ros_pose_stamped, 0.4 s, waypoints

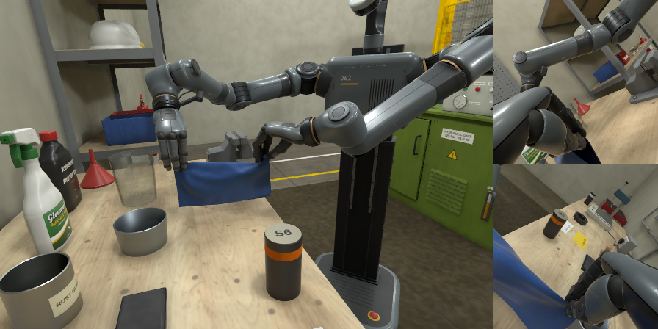R 705 -325 151, 2 2 -100, 70 71 3, 0, tips 16 37 124, 24 49 124, 6 48 125, -13 47 121. L 556 -174 148, -1 -57 -82, 0 82 -57, 0, tips 16 -40 125, 24 -51 125, 6 -48 125, -13 -48 121. Camera 1153 131 355, -81 -49 -32, -50 86 -4
right_pose: {position: {x: 0.7046, y: -0.3247, z: 0.1513}, orientation: {x: 0.380, y: 0.925, z: 0.013, w: 0.006}}
right_gripper: {position: 0.0000}
right_thumb: {thumb_x: 0.0156, thumb_y: 0.0367, thumb_z: 0.1245}
right_index: {index_x: 0.0236, index_y: 0.0488, index_z: 0.1244}
right_middle: {middle_x: 0.0056, middle_y: 0.0482, middle_z: 0.1250}
right_ring: {ring_x: -0.0126, ring_y: 0.0474, ring_z: 0.1208}
left_pose: {position: {x: 0.5565, y: -0.1739, z: 0.1477}, orientation: {x: 0.000, y: -0.954, z: 0.301, w: 0.006}}
left_gripper: {position: 0.0000}
left_thumb: {thumb_x: 0.0162, thumb_y: -0.0398, thumb_z: 0.1246}
left_index: {index_x: 0.0238, index_y: -0.0510, index_z: 0.1251}
left_middle: {middle_x: 0.0056, middle_y: -0.0480, middle_z: 0.1250}
left_ring: {ring_x: -0.0126, ring_y: -0.0477, ring_z: 0.1214}

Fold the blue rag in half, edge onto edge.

right_pose: {position: {x: 0.7045, y: -0.3247, z: 0.1513}, orientation: {x: 0.380, y: 0.925, z: 0.013, w: 0.006}}
right_gripper: {position: 0.0003}
right_thumb: {thumb_x: 0.0219, thumb_y: 0.0740, thumb_z: 0.1062}
right_index: {index_x: 0.0217, index_y: 0.0294, index_z: 0.1145}
right_middle: {middle_x: 0.0056, middle_y: 0.0373, middle_z: 0.1192}
right_ring: {ring_x: -0.0121, ring_y: 0.0472, ring_z: 0.1205}
left_pose: {position: {x: 0.5544, y: -0.1741, z: 0.1488}, orientation: {x: 0.000, y: -0.954, z: 0.300, w: 0.006}}
left_thumb: {thumb_x: 0.0222, thumb_y: -0.0774, thumb_z: 0.1059}
left_index: {index_x: 0.0217, index_y: -0.0286, index_z: 0.1145}
left_middle: {middle_x: 0.0056, middle_y: -0.0384, middle_z: 0.1189}
left_ring: {ring_x: -0.0126, ring_y: -0.0480, ring_z: 0.1214}
